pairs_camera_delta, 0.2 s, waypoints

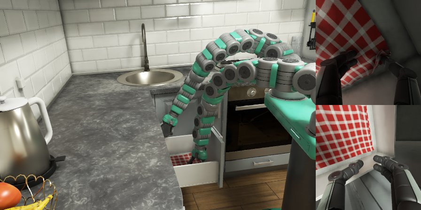R 22 190 1546, -47 84 26, -88 -44 -16, 22, tips 0 -20 146, 12 19 146, -12 19 147. L 233 391 1455, -5 96 27, 80 20 -57, 55, tips 0 38 146, 12 -34 146, -12 -34 147. Camera 1324, -6 -93 -36

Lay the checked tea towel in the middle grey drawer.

R: grip=+1 thumb thumb_x=+0 thumb_y=+0 thumb_z=+0 index index_x=+0 index_y=+0 index_z=+0 middle middle_x=+0 middle_y=+1 middle_z=+0 | L: position x=-1 y=-2 z=+0 rotation rx=+0.2 ry=-0.1 rz=+0.2 grip=-7 thumb thumb_x=+0 thumb_y=-5 thumb_z=+0 index index_x=+0 index_y=+3 index_z=+0 middle middle_x=+0 middle_y=+3 middle_z=+0
